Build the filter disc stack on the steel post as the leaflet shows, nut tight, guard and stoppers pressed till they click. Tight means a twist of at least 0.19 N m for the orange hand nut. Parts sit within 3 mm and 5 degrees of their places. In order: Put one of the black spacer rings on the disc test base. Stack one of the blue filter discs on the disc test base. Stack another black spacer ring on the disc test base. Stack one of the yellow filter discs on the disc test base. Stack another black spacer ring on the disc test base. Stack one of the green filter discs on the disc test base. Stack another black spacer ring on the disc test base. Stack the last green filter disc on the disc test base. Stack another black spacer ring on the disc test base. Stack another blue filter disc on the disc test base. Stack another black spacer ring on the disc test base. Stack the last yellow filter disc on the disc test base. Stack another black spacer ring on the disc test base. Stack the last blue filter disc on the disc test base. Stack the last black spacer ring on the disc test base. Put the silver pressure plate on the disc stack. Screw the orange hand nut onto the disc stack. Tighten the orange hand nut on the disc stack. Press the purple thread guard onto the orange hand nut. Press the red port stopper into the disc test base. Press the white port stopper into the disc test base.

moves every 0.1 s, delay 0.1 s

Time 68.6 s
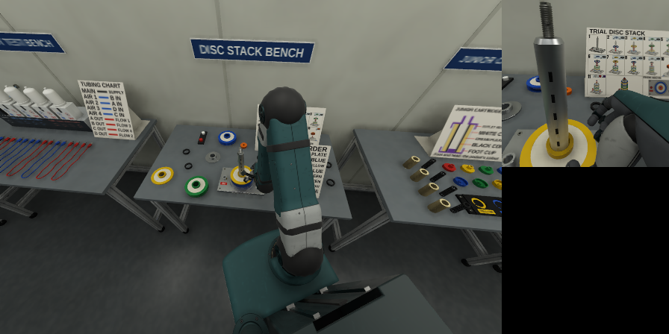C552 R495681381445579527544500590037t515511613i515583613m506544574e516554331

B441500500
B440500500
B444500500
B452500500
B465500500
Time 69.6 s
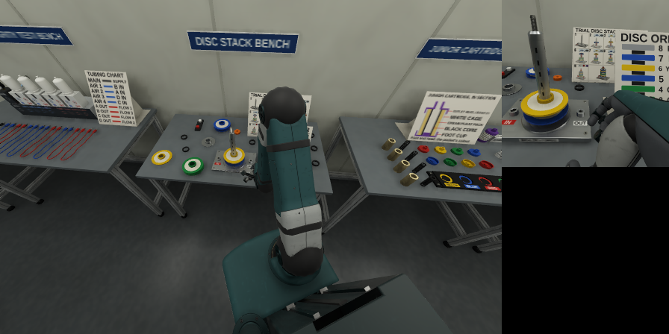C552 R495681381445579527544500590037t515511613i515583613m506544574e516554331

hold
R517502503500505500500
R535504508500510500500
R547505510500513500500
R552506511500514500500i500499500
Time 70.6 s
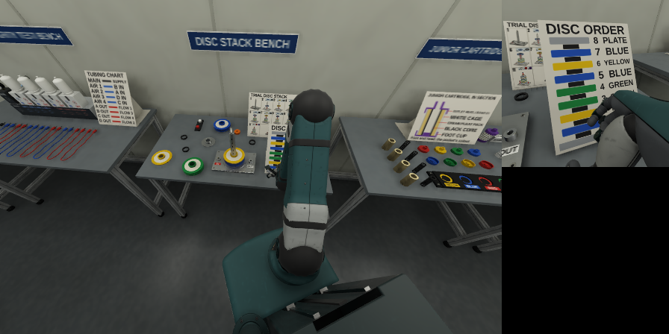C552 R534686391457578545573500569036t515511612i515582613m506544574e537559338

R557508511500513499500
R557508511500512499500
R557507511500512499500
R557507511499511499500i500500499
R557507511499510499500
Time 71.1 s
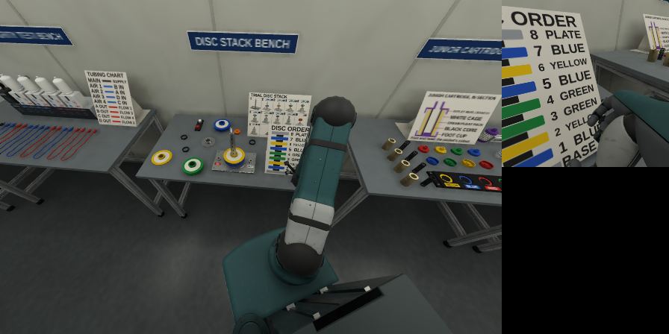C552 R560689396467578553585500553035t515512612i515582613m506544574e549563338

R557506511499510499500i500500499
R556506512499509499500
R555507515499508500500
R553510519500508500500
R549514524500506500500
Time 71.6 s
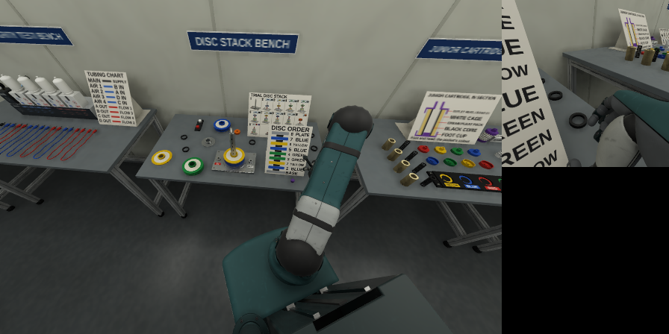C552 R591694406477579556593501538035t515512612i515582612m506544574e564570338

R545518527500505500500
R536518527501503500500
R525516523502502499500
R514509513501501499500
hold
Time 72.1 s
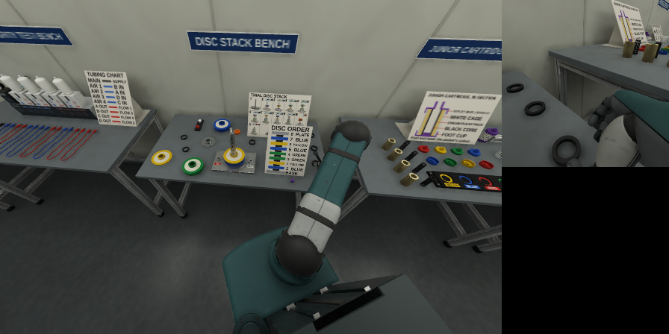C552 R606702418479579558594500533035t515512612i515582612m506544574e570583342

hold
hold
R497510509500499500500
R494521517500498500500
R493526517500497500500
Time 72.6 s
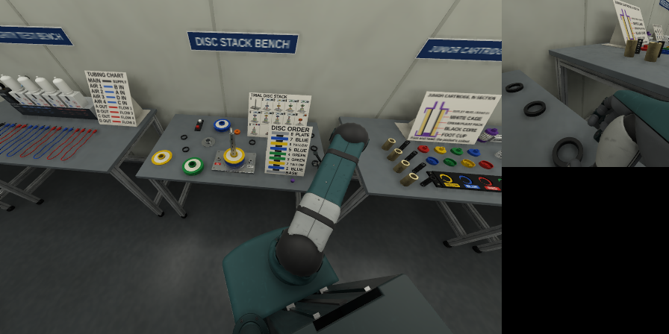C552 R606706422479579558594500534035t515512612i515582612m506544574e570588344

R495523513t500502498i500499499
R498515506t500503500i500497500m500500499
R499508502t501504496i501496496m500500501
R500504500t500501500i500498500m500500499
R500504500t499504500i500496500m500500498
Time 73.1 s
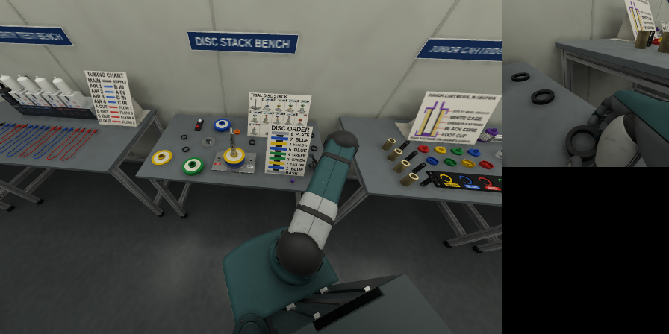C552 R604713425478579557593500536030t516516609i516578609m506543574e570595347

Rt500507499i501493498m500500497
Rm500500497
Rt499506498m500500497
R500500499t499508496i501494497m500500497
R500489498m500500497
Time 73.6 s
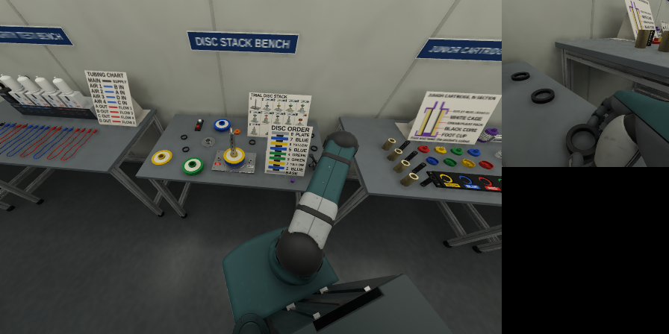C552 R604713425478579557593500536026t517518608i516575608m506544569e570595347

R500474496t500508497i501492497m500500497
R498461488
R495455481500501500500m500500497
R493458480
R491465484
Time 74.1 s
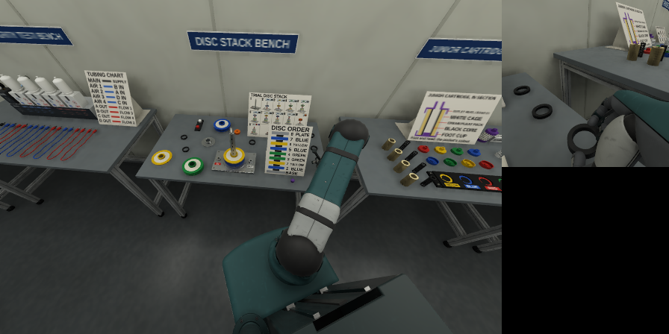C552 R603695418479579558594500535025t516519606i516576608m506544565e568577340

R493480492t501507499m500501498
hold
hold
hold
R488487495500498500500
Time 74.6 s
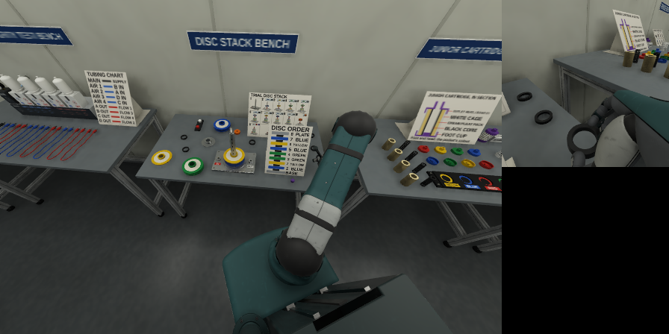C552 R601690416478579558594500535026t516519606i516575608m506545563e566572338

R476474490500497500500
R467464488500496500500
R462463488500495500500
R459463490500494500500
R457464492500493500500
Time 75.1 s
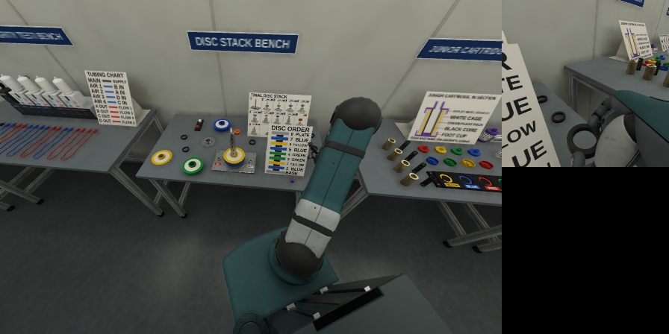C552 R587675411475579557591500541026t516519606i516575608m506545563e558559331

R454466495499492500500
R452469499499491501500
R449472503500490501500
R447475507500489500500
R446478509500489500500
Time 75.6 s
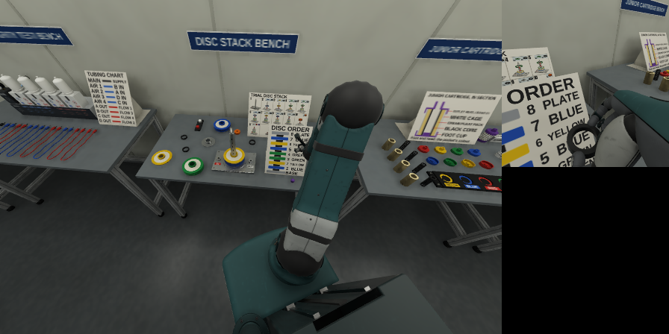C552 R561657409466579551583499556026t516519606i516575608m506545563e543544319

R447479511500489501500
R447478512500489501500
R447477512500489500500
R447476511500489500500
R447475511500489500500
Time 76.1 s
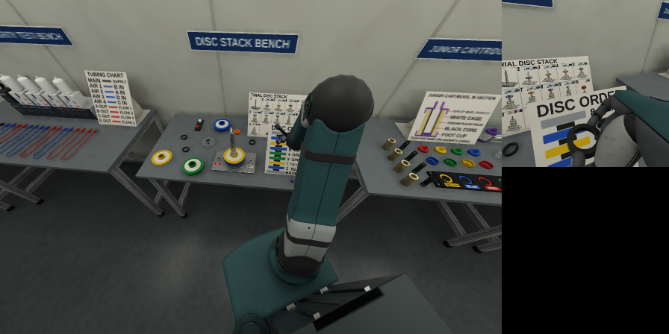C552 R534646414457579544570500571026t516519606i516575608m506545563e533539312

R447475511500489501500
R447477512500490501500
R447481512500490501500
R445485511500489500500
R443491511500489500500
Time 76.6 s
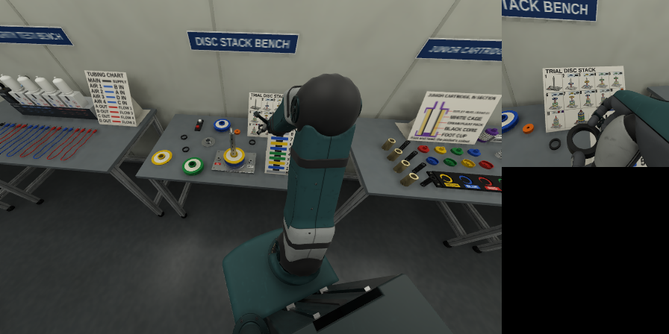C552 R507635420449579534556500583026t516519606i516575608m506545563e526538310

R443495511500490500500
R443499511500490501500
R444503511500490501500
R447510510500491500500
R454517508501492500500
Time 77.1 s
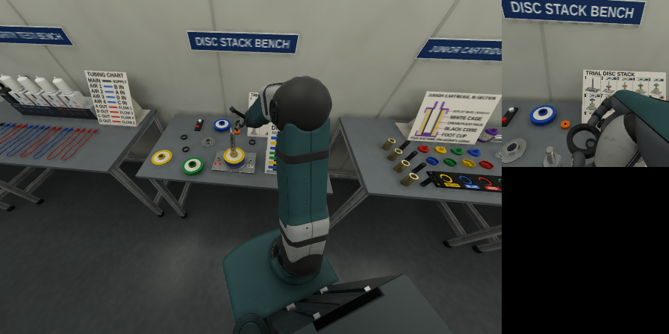C552 R479635425444579524540500592026t516519606i516575608m506545563e518543317

R471525505
R488531502
R498530500500500501500
R500525499
R500522499
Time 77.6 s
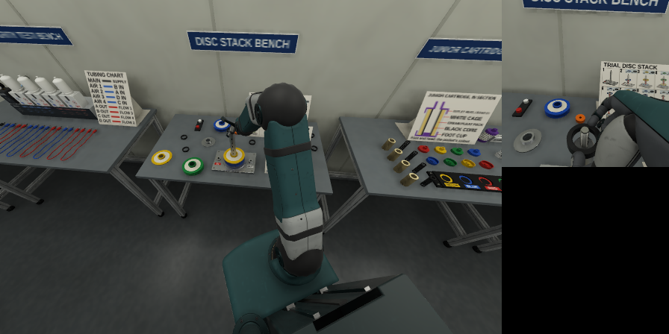C552 R471649426443579523537500593026t516519606i516575608m506545563e513549326

R500525500
R500536500
R500546500
R500554500
R500556500
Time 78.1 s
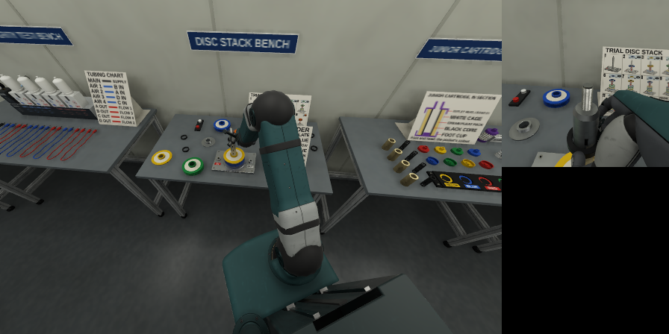C552 R471666427443579523537500593026t516519606i516575608m506545563e511556333

R500553500
R501548500
R501536500
R501524500
R501512500
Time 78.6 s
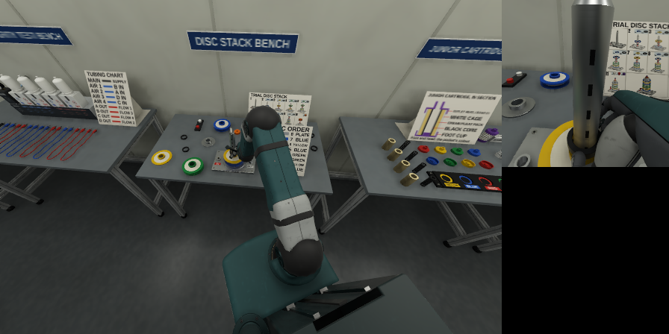C552 R471691426443579523537500593026t516519606i516575608m506545563e507575346

hold
hold
R500500500
Rt502505500i501493498
R500499500t500502500i500498499
R500498500t499499500i500501500
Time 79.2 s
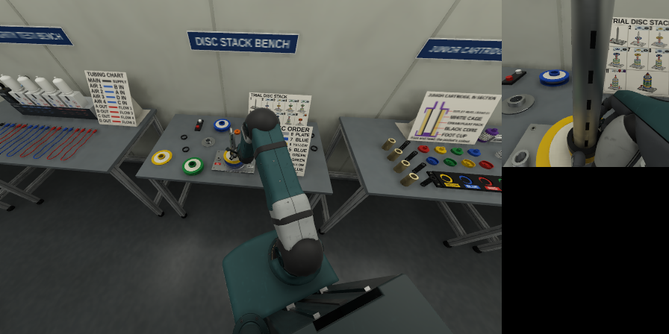C552 R471692427443579523537500593026t517519607i516575608m506545563e506575346

R500496500t499497501i500503500
R502493500t499495504i499505504
R509483497500501500500t498493506i499506506m500499505
R516473492500502500500t499495504i499504505m500498507
R520469481499502499500t500498502i500501502m500499507
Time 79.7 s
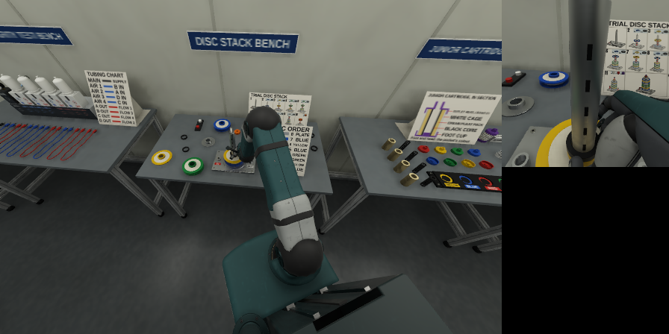C552 R474686426443579524538500593036t515512612i515583613m506544566e509569343

R517473471t501500500i500499500m500500506
R503485461498499500500i500499499
R487497456498497502500t500501499i500499499m500501503
R470506460498495503500
R457510470498493503500t500501500i500499500m500500501
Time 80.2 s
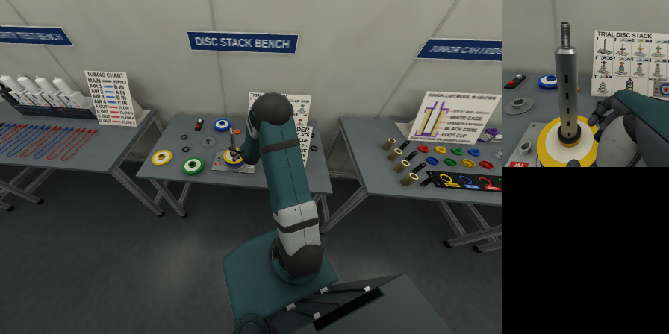C552 R477678410443579522537502593036t515512612i515582613m506543573e510558335

R448513484498491502500t500500499i500500499
R444513496499490500500
R444513507500489498500
R444513514501489497500
R445513517502490498500
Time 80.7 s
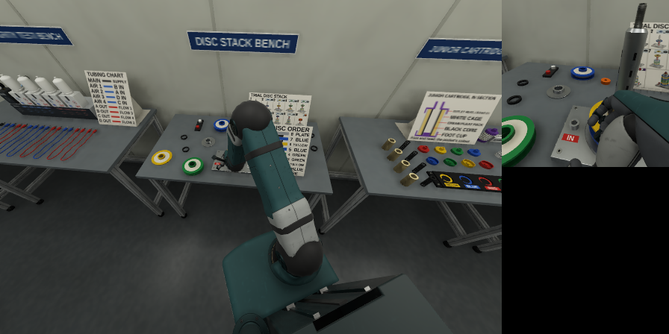C552 R449684404439579510520503598035t515512611i515582612m506544574e495567336

R446514517502492499500
R448514517502493500500
R449514517502494501500
R455513516502495501500
R465510513501497501500
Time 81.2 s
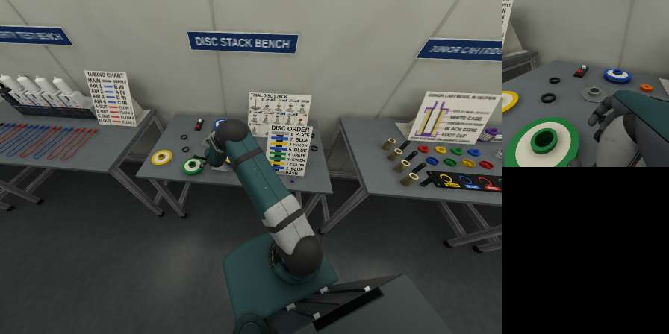C552 R421692412439579504507501600035t515512611i515582612m506543574e484583339

R481506507
R494502502501500501500
R500500501
hold
R498501501500500500500
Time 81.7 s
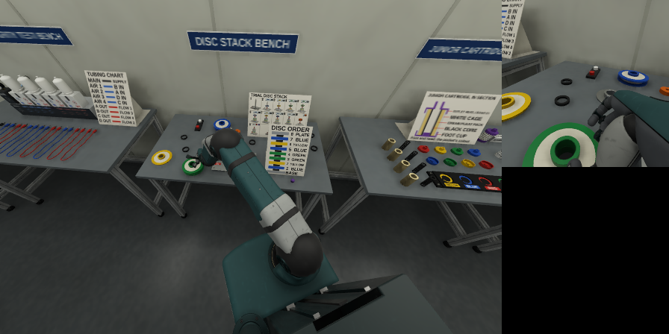C552 R414694415438579503504500600035t515512611i515582612m506543574e481587339

R490510502500499500500
R482520503500498500500
R482525503500498500500
R486523502t500502499i500498499
R493515500t500503500i500496500m500500499
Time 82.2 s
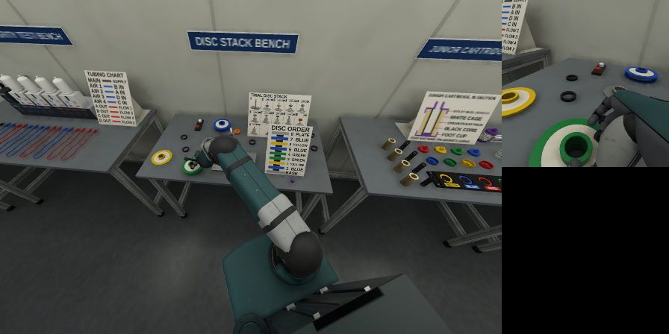C552 R408702416439579501502500600035t515512611i515582612m506543574e478598340

R498507500t501504496i501496496m500501500
R500503500t501505500i501495499m500500499
R500503500500500500500t501511498i502489497m500500497
Rt501515498i502486497
Rt500512498i501489497m500500497
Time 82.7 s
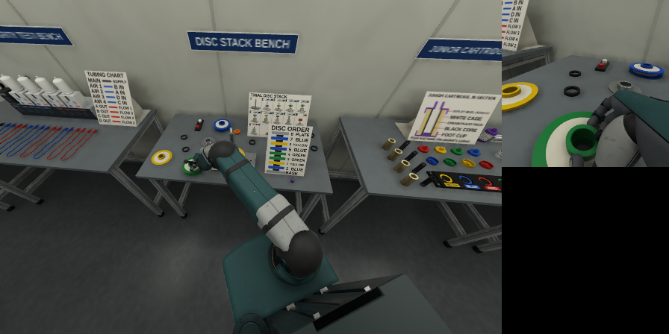C552 R406706416438579501502500600026t516518609i516575610m506544573e477601341

Rt501517493i503485492m500500497
Rt501519492i503482491m500500497
R501499501t501520491m500500497
R502489500t500519493i503485493m500500497
R504477501t499514495i502488495m500500497
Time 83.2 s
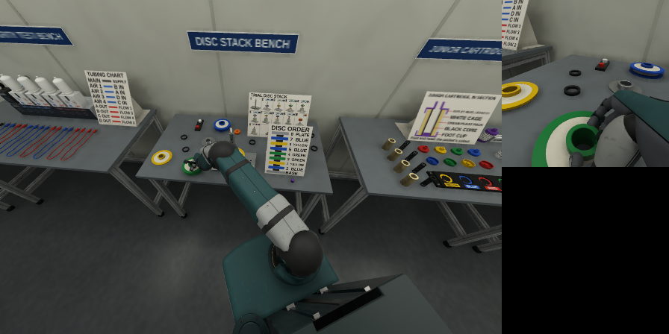C552 R406705416438579501502500600025t518518608i516574608m506544567e478599340

R512465501500501500500m500500497
R520461502500503500500m500500497
R522464502500503500500t500515495i502487495m500501498
R518471502500502500500t500517494i503485494
R510483501t500519493i503483493
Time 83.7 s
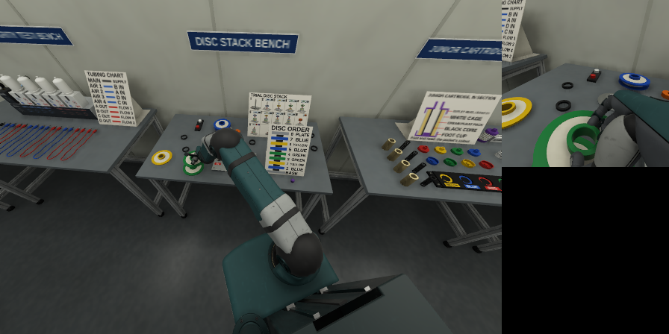C552 R413690417438579503505500600026t517519608i516575608m506545563e482585339

Ri503482493
hold
hold
R510484503500502500500
R521468506500503500500
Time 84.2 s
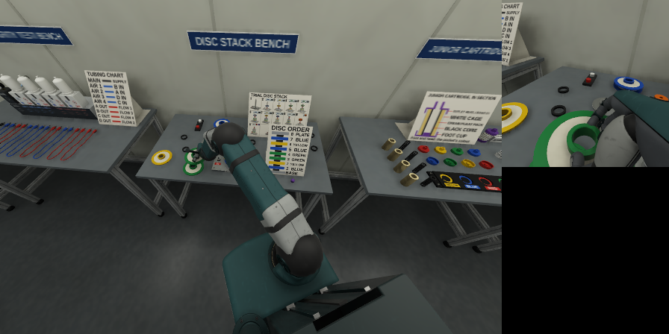C552 R416685417439579504506500600026t517519608i516575608m506545563e485579338

R529457507500504500500
R531454506499505500500
R531452507499505500500
R532452506500505499500
R533452506500505499500
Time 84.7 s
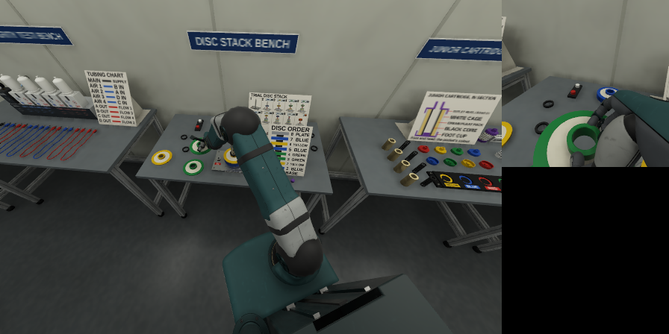C552 R431662421439579509515500599026t517519608i516575608m506545563e496561331

R533453505500505500500
R532452505500505500500
R531453505500505500500
R537459506500506500500
R545471506499507499500
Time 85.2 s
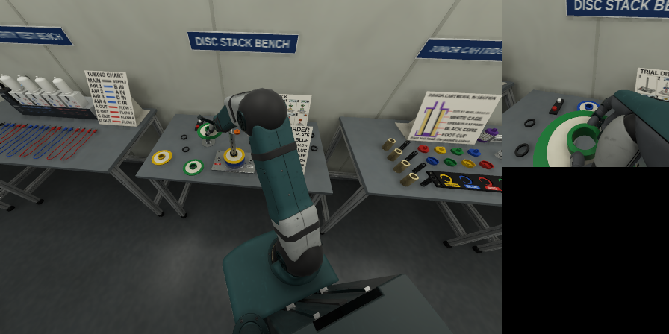C552 R448637424440578515524499597026t517519608i516574608m506545563e508548321

R551487506499508499500
R552501506500509500500
R539518504500507500500t500518493i503484494
R522530503t500515494i503486495
R509533502t500513495i502488496
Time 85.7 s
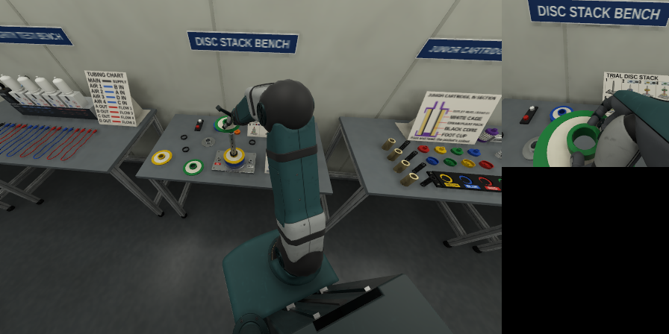C552 R470637427442579522536500593026t517519608i517575608m506545563e514546321

R503528501
R502523500500500500500
R501523500
R501532500
R501542500t499511496i501489497
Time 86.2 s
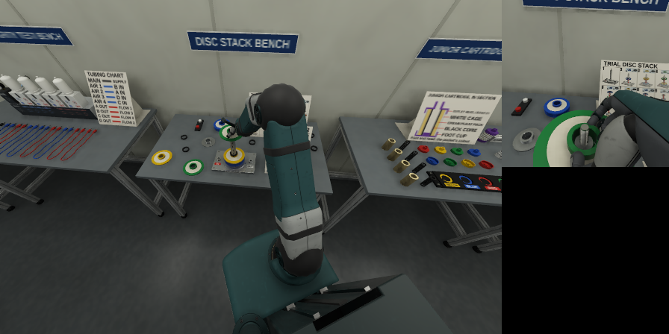C552 R471651427443579523537500593026t517519608i517575608m506545563e512552328

R501551500t499508497i501492498
R500555500t499510496i501490497
R501554500t500512496i502488496
R501549500t500514495i502486495
R501537500t501516494i503485494
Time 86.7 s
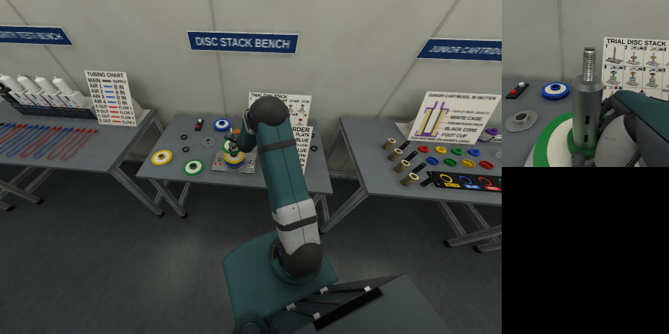C552 R471675427443579522537500593026t516519607i516575608m506545563e509564339

R501525500t500518493i503483493
R501511500t500519493i503482493
hold
Rt500515495i503486495
Rt499510496i502490497m500500499
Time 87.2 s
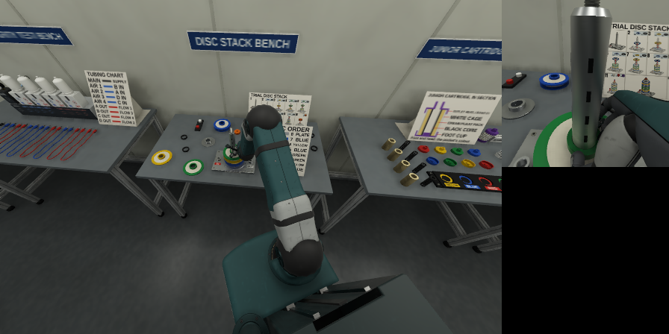C552 R472687427443579523537500593025t517519608i516575608m506545563e507572344

Rt499506497i501494498
Rt500502499i500498499
R500498500t500499500i499501500m500500501
R500496500t499497500i499503500m500500501
R501493499t498495501i499505503m500500501
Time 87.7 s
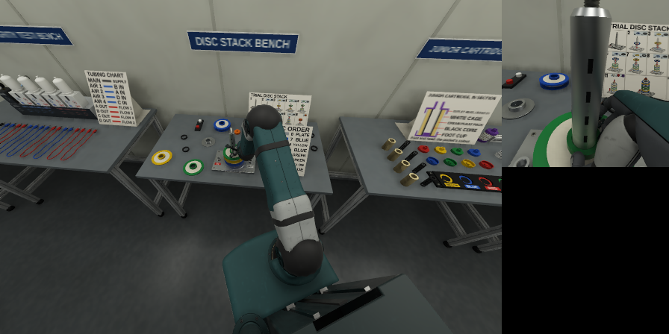C552 R472687427443579523537500593027t517518608i516576608m506545562e507571344

R509483497500501500500t497492505i499506507m500499505
R517472494500503500500t499495504i499504505m500499506
R525465492500504501500i500501502m500500506
R530464492500505500500t501500501m500500506
R537466495500506500500m500499505
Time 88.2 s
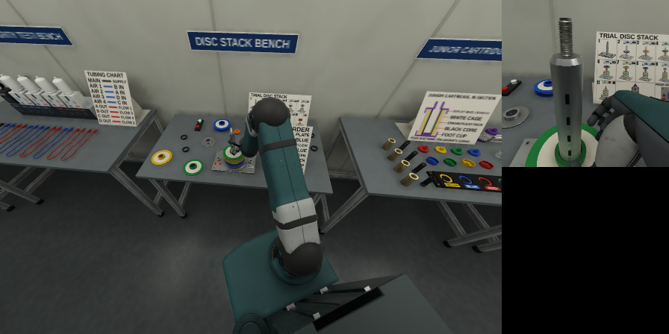C552 R480674424444579525541500591037t515511612i515583614m506544569e513559337

R543468498500508500500
R548470499500509500500m500500502
R549471500501509500500
R549473500501509500500
R550473500500509499500
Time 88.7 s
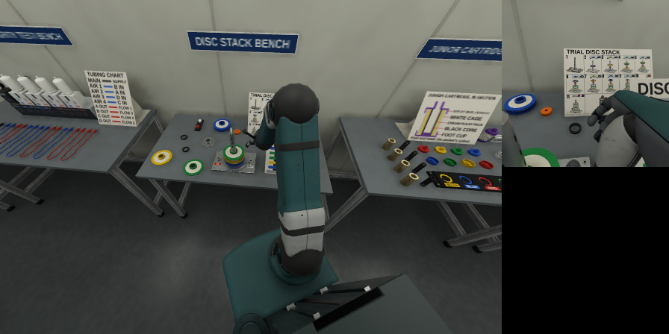C552 R503658424448578534554499584037t515511612i515582614m506544574e524548326

R550474499499508498500
R551473500498509498500
R551473501499510500500
R549473501500510500500
R543477501500508500500
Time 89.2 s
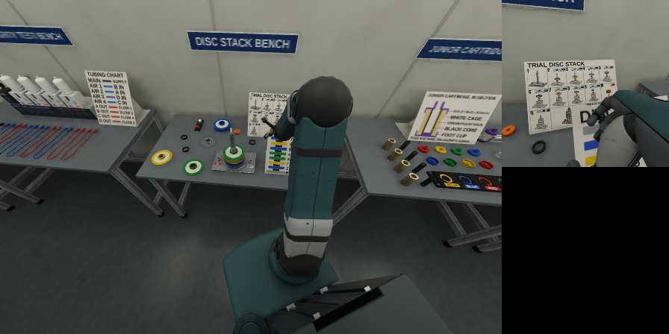C552 R528644424455579542567499574037t515511612i515582614m506544574e532542316

R534481501500507500500
R521490501
R509497500500502500500
R502500500
hold
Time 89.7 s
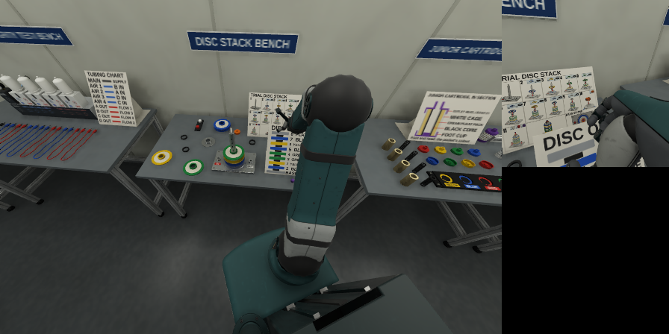C552 R540638425458579545573500568037t515511612i515582614m506544574e534540313

hold
B507500503
B520500509
B534500515
B546501520
